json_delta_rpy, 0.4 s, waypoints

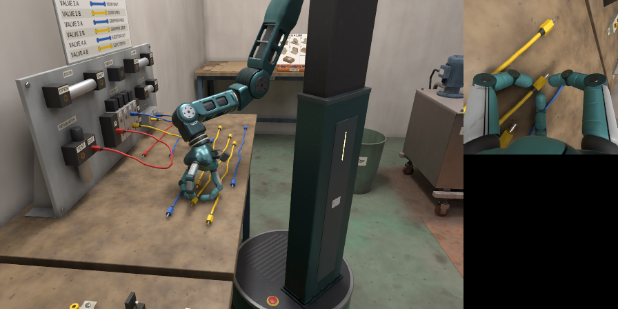R -35 483 811, -40 52 -75, 46 82 33, 31, tips 0 -24 136, 20 12 137, -21 12 136. Base. Camera -690 864 1290, 71 -56 -42, -62 -78 -2

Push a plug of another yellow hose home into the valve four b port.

{"arm": {"position": {"x": 0.0, "y": 0.0, "z": -4.0}, "rotation": {"roll": 0.2, "pitch": 0.0, "yaw": 0.0}, "grip": 0.17, "thumb": {"thumb_x": 0.0, "thumb_y": 2.9, "thumb_z": 3.2}, "index": {"index_x": -6.2, "index_y": -2.9, "index_z": 2.3}, "middle": {"middle_x": 2.0, "middle_y": -1.0, "middle_z": 1.0}}, "base": {"forward": -0.1, "left": 0.0, "turn_left": 0.0}}
